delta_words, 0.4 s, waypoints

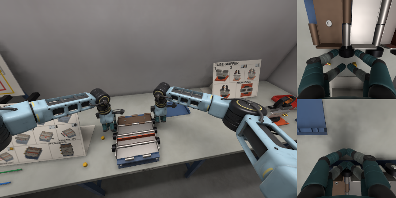R 64 526 405, 0 100 0, 16 0 -99, 0, tips 19 -5 130, 19 6 131, -19 6 130, -19 -5 131. L -215 526 358, 0 100 0, 17 0 -99, 36, tips 18 26 131, 19 -26 132, -19 -9 126, -19 9 126. Base. Camera 588, 0 66 75, 100 0 0

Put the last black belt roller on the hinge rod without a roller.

R right 6 away 1 tipaway 0t500507497i500488494m500488494r500512494 L left 11 up 24 near 1 cw 1 open 4t500502501i500498500m500483505r500517505 B500500500
